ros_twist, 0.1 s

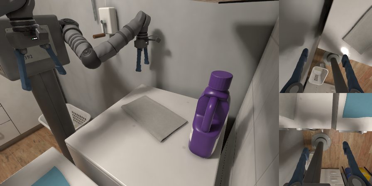R 399 -115 1102, 0 0 -100, 19 -98 0, 124. L 490 394 1006, 0 0 -100, 19 -98 0, 124. Camera 948 -305 1303, -50 70 -51, 83 56 -3

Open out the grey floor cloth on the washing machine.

right_twist: {linear: {x: 0.000, y: -0.001, z: 0.000}, angular: {x: 0.00, y: 0.00, z: 0.00}}
right_gripper: {position: 0.124}
left_twist: {linear: {x: -0.001, y: 0.000, z: -0.001}, angular: {x: 0.00, y: 0.00, z: 0.00}}
left_gripper: {position: 0.124}
